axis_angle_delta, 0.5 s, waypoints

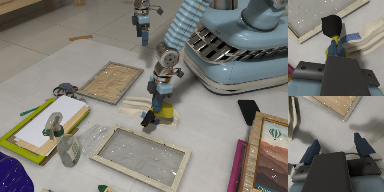R 525 -71 231, 0 0 -100, 0 -100 0, 94. L 581 333 136, 16 4 -99, 15 -99 -1, 5. Camera 792 954 730, -20 -75 -64, -96 27 -1

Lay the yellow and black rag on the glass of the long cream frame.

right position: 0.0 0.0 0.0; rotation: -0.58 0.68 -0.45 0.1
left position: 7.1 9.7 -1.0; rotation: 0.13 -0.76 0.64 5.9; gripper: 0.0
